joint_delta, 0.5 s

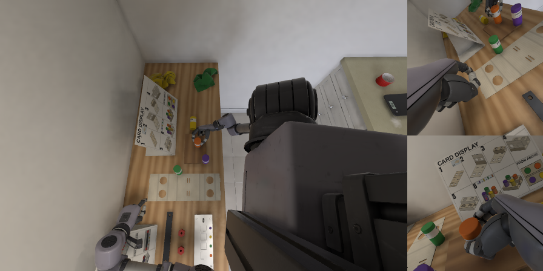R joints -27 21 55 -31 50 102, 240 -329 961, 31 81 -50, 94 -35 2, 35, tips 15 22 124, 23 72 125, 5 73 125, -12 43 56, -28 40 51. L joints 11 0 79 -151 86 97, 442 91 1053, -2 14 -99, -14 98 14, 0, tips 33 -78 95, 26 -110 121, 5 -40 64, -11 -38 59, -27 -36 55. Torso joints 768. Base. Camera 167 -53 1854, 5 -34 -94, -99 -14 0

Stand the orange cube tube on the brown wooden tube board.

R511497477497508493486t503524494i499487497m500487496r500499500l500499501 L500500499501500500500t501500500i500500500m500500500r500500500l500500500 B500500500
